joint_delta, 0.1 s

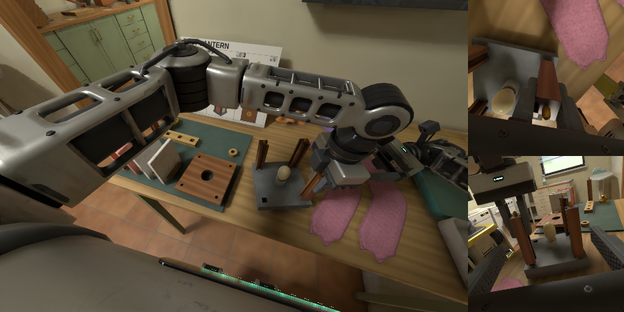R joints 57 50 -75 55 -16 101 -111, 437 -236 142, -28 96 -1, 96 28 0, 110. L joints 88 -9 -93 84 89 -87 20, 343 -135 124, 0 -1 -100, -96 -28 0, 23. Torso joints 463. Base. Head 14 52. Camera 113 18 469, 60 15 -79, 24 -97 0

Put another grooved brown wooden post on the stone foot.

L497501496505492506504477 B500500500
